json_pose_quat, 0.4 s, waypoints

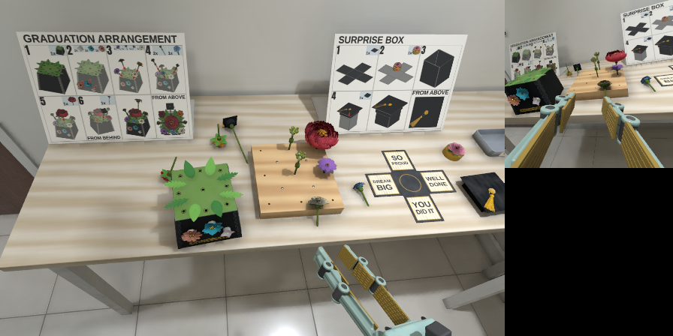R 776 -453 99, 47 82 -32, 75 -56 -35, 57. Base. Camera 486 -419 671, 50 34 -80, 63 -77 6
{"arm": {"position": [0.776, -0.453, 0.099], "rotation": [0.381, -0.768, -0.269, -0.439], "gripper": 0.057}, "base": [0.000, 0.000, 0.000]}

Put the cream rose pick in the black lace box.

{"arm": {"position": [0.792, -0.441, 0.116], "rotation": [0.274, -0.729, -0.471, -0.414], "gripper": 0.063}}
